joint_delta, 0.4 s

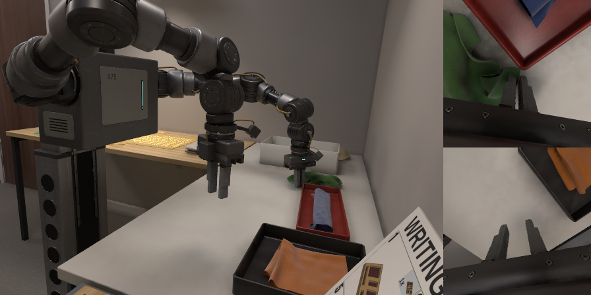R joints 112 22 -114 100 -71 18 106, 533 -178 923, 0 0 -100, 87 -49 0, 30. L joints 93 27 -116 61 -68 9 78, 654 348 794, 7 7 -100, -74 -67 -10, 7. Torso joints 655. Base. Camera 771 -760 1161, -36 91 -22, 92 38 5

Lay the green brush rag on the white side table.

R500499500498500501499500 L499501498503504489502499 B500500500
